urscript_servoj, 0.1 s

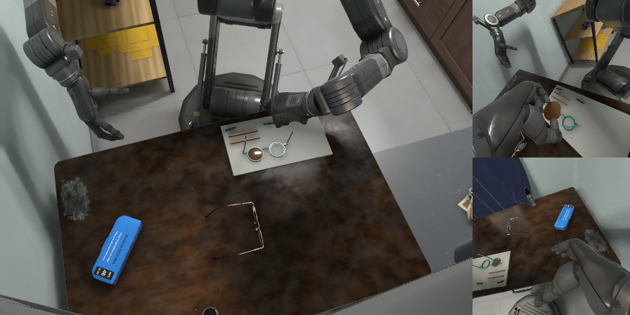R joints 49 59 -45 99 -89 63 -134, 478 -216 184, -29 68 -68, 93 4 -36, 96, tips 15 -12 123, 21 106 124, 4 106 125, -13 107 122, -28 104 102. L joints 43 39 -29 98 91 -101 -54, 407 196 161, -9 2 -100, 15 99 1, 22, tips 17 -21 106, 17 -72 108, 6 -44 64, -10 -43 57, -22 -41 52. Torso joints 294. Base. Camera 966 149 1019, -44 -6 -89, -16 99 1
servoj([0.8514, 1.0279, -0.7929, 1.7248, -1.5499, 1.0988, -2.3356]) # right
rq_move(0) # right
set_thumb([0.015, -0.012, 0.123]) # right
set_index([0.021, 0.106, 0.124]) # right
set_middle([0.004, 0.106, 0.125]) # right
set_ring([-0.013, 0.107, 0.122]) # right
set_little([-0.028, 0.104, 0.102]) # right
servoj([0.7560, 0.6871, -0.5113, 1.7162, 1.5811, -1.7614, -0.9473]) # left
rq_move(196) # left
set_thumb([0.017, -0.021, 0.106]) # left
set_index([0.017, -0.072, 0.108]) # left
set_middle([0.006, -0.044, 0.064]) # left
set_ring([-0.010, -0.043, 0.057]) # left
set_little([-0.022, -0.041, 0.052]) # left
set_torso([0.294])
set_base([0.000, 0.000, 0.0000])

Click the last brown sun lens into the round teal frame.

servoj([0.8528, 1.0288, -0.7919, 1.7258, -1.5485, 1.1002, -2.3348]) # right
servoj([0.8811, 0.6656, -0.6869, 1.5705, 1.6516, -1.7879, -1.1778]) # left
rq_move(235) # left
set_thumb([0.017, -0.025, 0.105]) # left
set_index([0.018, -0.068, 0.107]) # left
set_little([-0.021, -0.041, 0.052]) # left
